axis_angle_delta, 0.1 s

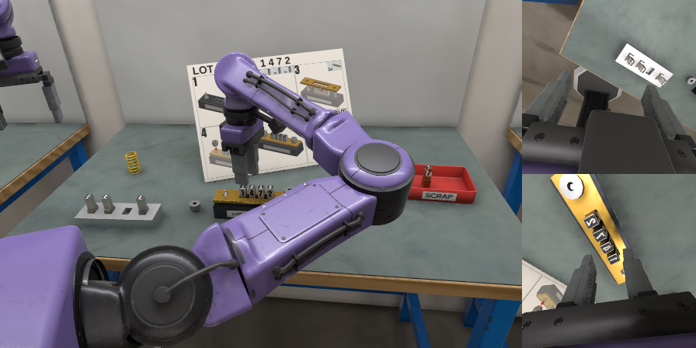R 445 -412 102, -1 0 -100, -76 65 0, 36. L 557 -6 249, 0 0 -100, 0 -100 0, 94. Camera -242 -290 519, 84 -19 -52, -25 -97 -5

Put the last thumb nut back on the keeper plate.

right position: 0.8 1.9 -0.1; rotation: 0.00 0.00 1.00 10.0; gripper: 3.6
left position: 0.0 0.0 0.0
